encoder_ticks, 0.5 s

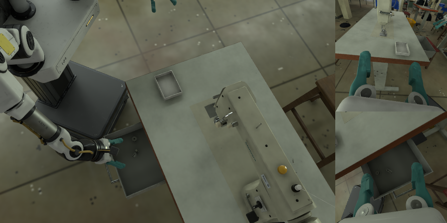R joints 60 40 27 113 -122 -28 -122, 479 -334 865, 58 35 -73, 50 -87 -2, 72. L joints 96 51 49 130 57 49 20, 396 263 926, 68 -70 -22, -73 -67 -13, 72. Torso joints 610. Camera 672 -521 1850, -9 37 -93, 93 37 5
2729,2498,2353,3332,661,1726,661,72,3142,2632,2609,3523,2695,2601,2274,72,610

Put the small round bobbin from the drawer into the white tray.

2654,2496,2310,3303,616,1750,737,72,3141,2633,2609,3522,2695,2601,2274,72,610
